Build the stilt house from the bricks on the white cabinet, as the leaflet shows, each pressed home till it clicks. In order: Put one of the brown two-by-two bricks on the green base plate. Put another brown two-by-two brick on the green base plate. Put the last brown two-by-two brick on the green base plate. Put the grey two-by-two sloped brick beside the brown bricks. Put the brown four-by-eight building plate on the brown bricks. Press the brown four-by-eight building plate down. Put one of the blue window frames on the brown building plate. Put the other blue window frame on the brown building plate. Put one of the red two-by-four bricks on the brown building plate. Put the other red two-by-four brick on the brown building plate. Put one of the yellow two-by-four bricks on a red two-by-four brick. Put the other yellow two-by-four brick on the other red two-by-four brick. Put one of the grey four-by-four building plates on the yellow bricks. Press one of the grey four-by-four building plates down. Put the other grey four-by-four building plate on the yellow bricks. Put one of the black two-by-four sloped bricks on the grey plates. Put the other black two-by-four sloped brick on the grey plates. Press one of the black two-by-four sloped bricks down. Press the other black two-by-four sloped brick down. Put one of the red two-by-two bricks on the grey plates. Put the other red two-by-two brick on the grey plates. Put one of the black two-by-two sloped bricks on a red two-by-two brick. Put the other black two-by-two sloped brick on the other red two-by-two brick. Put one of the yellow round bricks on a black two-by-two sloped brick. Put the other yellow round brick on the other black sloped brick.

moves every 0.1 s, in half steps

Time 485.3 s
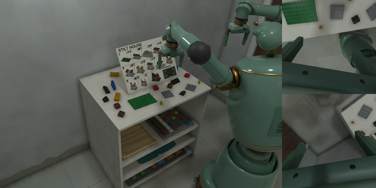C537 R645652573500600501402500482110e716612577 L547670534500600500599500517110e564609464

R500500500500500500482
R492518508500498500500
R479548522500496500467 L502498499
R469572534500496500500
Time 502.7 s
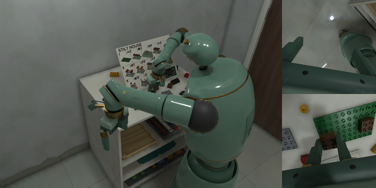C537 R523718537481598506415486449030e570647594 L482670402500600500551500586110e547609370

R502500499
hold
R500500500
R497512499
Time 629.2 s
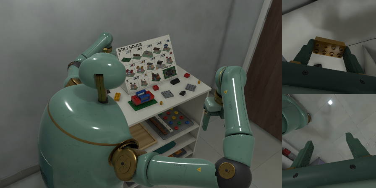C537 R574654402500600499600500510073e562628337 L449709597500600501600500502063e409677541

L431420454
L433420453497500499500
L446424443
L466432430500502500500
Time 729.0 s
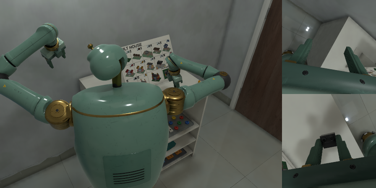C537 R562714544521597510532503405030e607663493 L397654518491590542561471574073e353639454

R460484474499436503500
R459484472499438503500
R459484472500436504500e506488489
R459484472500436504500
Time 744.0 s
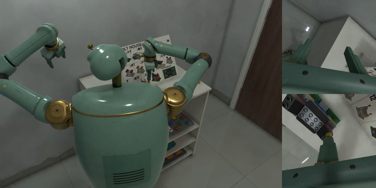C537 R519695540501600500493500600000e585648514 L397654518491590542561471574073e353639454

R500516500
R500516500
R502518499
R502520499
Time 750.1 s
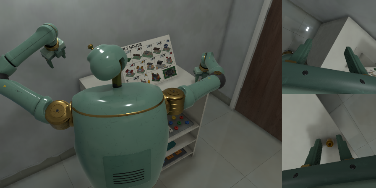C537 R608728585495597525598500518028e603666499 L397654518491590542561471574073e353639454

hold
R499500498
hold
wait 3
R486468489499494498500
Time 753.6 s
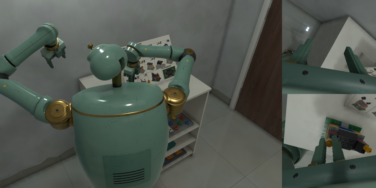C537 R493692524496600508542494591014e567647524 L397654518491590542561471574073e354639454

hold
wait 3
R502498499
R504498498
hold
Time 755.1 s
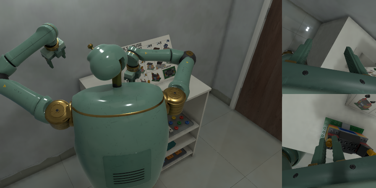C537 R493698525497600508542494591014e567651524 L397654518491590542561471574073e353639454

R500506500
R502502499
R505502498
R507502497
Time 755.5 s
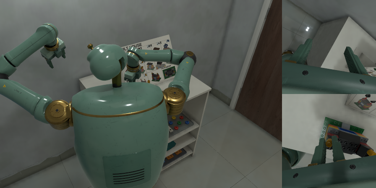C537 R494699524496600508542494591014e568651524 L397654518491590542561471574073e353639454

R507502497
R507500497
R508502499500500504500
R506502499500500511500
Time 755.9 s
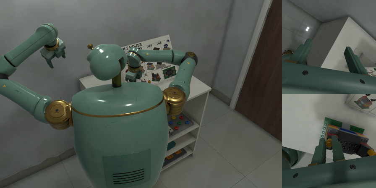C537 R495699524495600508542495591014e570652524 L397654518491590542560471574073e353639454

R505502498504500518500
R504504498504500520500
R504504498503500521500
R504506498501500517500
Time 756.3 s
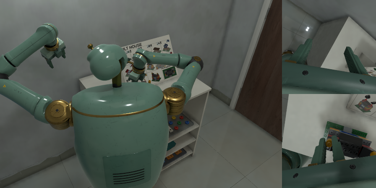C537 R495699524480597510542499591014e577657521 L397654518491590542561471574073e353639454

R502510499502500510500
R502514499
hold
hold
R500504500
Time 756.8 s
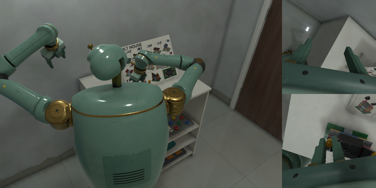C537 R496699524477597512542499591014e580658519 L397654517491590542561471574073e353639454

R502498499
hold
hold
R499496498
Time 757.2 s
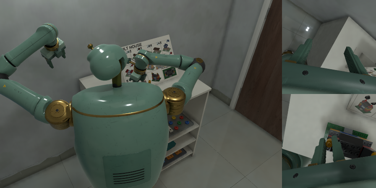C537 R496699524477597511542499591014e580658519 L397654518491590542561471574073e353639454

hold
hold
R500498500500500500514
R500498500500500500510
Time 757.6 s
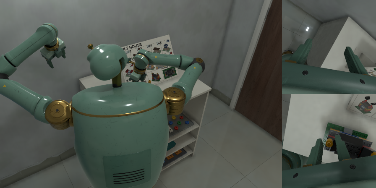C537 R496699524477597511542499591028e580658520 L397654518491590542561471574073e353639454

hold
hold
R501494497
R501474497
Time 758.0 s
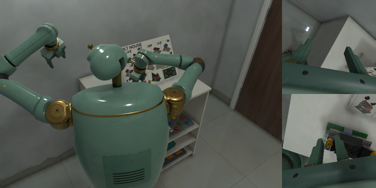C537 R496699524478597511542499591024e580658520 L397654518491590542561471574073e353639454

R501460497498500496500
R504468498493500484500
R505486496486500473476
R506502495484500468500
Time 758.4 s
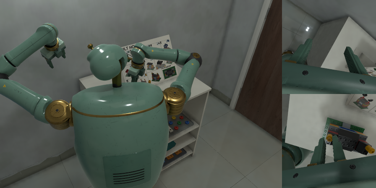C537 R496693524490599504542500591001e575652521 L397654518491590542560471574073e353639454

R507508497487500471500
R505512498493500484500
R502514499498500495500
R501516497
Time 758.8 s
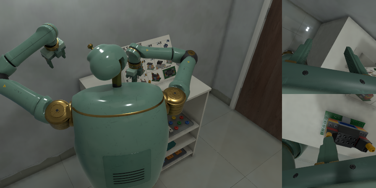C537 R497696523501600499542500591000e569649523 L397654518491590542561471574073e353639454

R499516498
R499516498
R499520498
hold
R502516499
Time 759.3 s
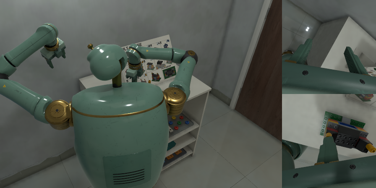C537 R497696523500600500542500591000e569649523 L397654517491590542561471574073e353639454

R502502499
R501496497
R499504498
R499512498
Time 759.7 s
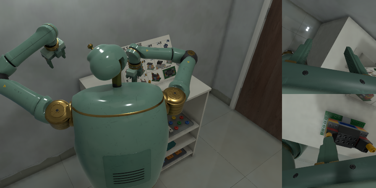C537 R497696523500600500542500591000e569649523 L397654518491590542560471574073e353639454

R499516498
R499520498
hold
R502516499
R502502499
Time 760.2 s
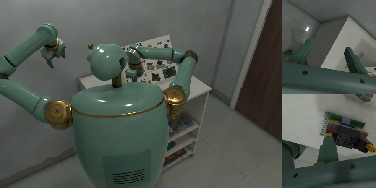C537 R497696523500600500542500591000e569649523 L397654517491590542561471574073e353639454

R500490500
R500488500
hold
hold
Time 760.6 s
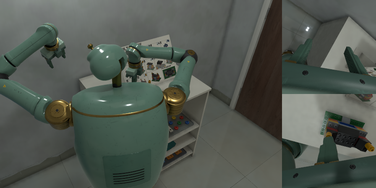C537 R497695523501600500542500591000e569648523 L397654517491590542560471574073e353639454

hold
R491470495
R480438489
R467420484
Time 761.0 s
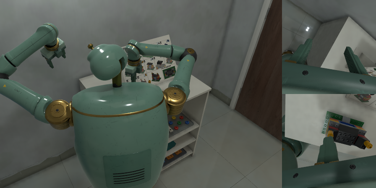C537 R496691523500600499542500591000e567645523 L397654518491590542561471574073e353639454

R457418482500500500540
R454422481500500500540
R457432482500500500540
R475460487500500500533
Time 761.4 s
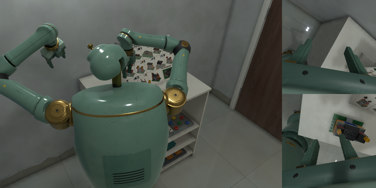C537 R486673519501600500542500591046e557634523 L397654518491590542561471574073e353639454

R491484495
hold
hold
hold
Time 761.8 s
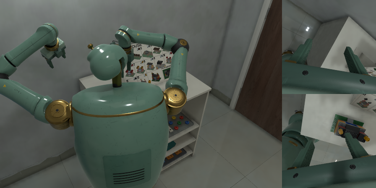C537 R485671519501600500542500591069e555633522 L397654518491590542561471574073e353639454

hold
hold
R500500500
hold
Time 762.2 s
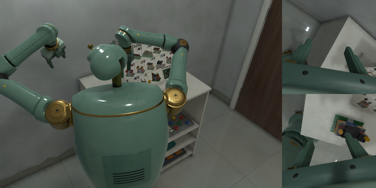C537 R485671519501600500542500591069e555633522 L397654518491590542561471574073e353639454

hold
hold
hold
hold
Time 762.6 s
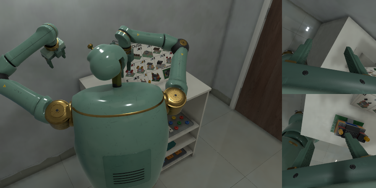C537 R485671519501600500542500591069e555633522 L397654518491590542561471574073e353639454

done
